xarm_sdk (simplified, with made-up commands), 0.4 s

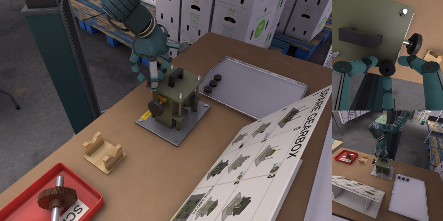R 188 -359 167, 1 0 -100, -88 -47 0, 46, tips 0 -31 152, 27 16 153, -28 16 153. Base. Camera 120 -893 571, 14 69 -70, 98 -19 1
arm.set_servo_cartesian([187.5, -359.3, 166.9, -179.8, -0.4, -61.7])
arm.set_gripper_position(266)
arm.move_thumb(0.0, -31.0, 152.1)
arm.move_index(27.4, 15.8, 152.5)
arm.move_middle(-27.6, 15.9, 152.8)
base.move(0.0, 0.0, 0.0)

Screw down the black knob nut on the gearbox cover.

arm.set_servo_cartesian([187.3, -359.3, 166.0, -179.9, -0.2, -61.2])
arm.set_gripper_position(236)
arm.move_thumb(0.0, -27.0, 152.1)
arm.move_index(23.4, 13.8, 152.5)
arm.move_middle(-23.6, 12.9, 152.8)
